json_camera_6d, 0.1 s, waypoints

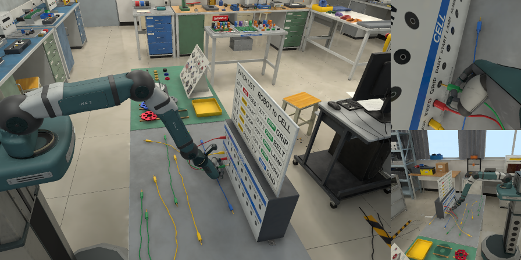R 125 172 1183, 55 -9 83, 22 97 -4, 2, tips 19 34 106, 18 57 108, 6 45 63. Base. Camera 889, 1 -81 -58
{"arm": {"position": [0.125, 0.172, 1.183], "rotation": [0.805, -0.206, -0.556, 0.224, 0.974, -0.037], "gripper": 0.002, "thumb": [0.019, 0.034, 0.106], "index": [0.018, 0.057, 0.108], "middle": [0.006, 0.045, 0.063]}, "base": [0.000, 0.000, 0.000]}

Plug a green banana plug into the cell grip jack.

{"arm": {"position": [0.128, 0.174, 1.186], "rotation": [0.805, -0.205, -0.557, 0.226, 0.974, -0.033], "gripper": 0.000, "thumb": [0.020, 0.048, 0.098], "index": [0.021, 0.043, 0.100], "middle": [0.006, 0.044, 0.063]}, "base": [0.000, 0.000, 0.001]}
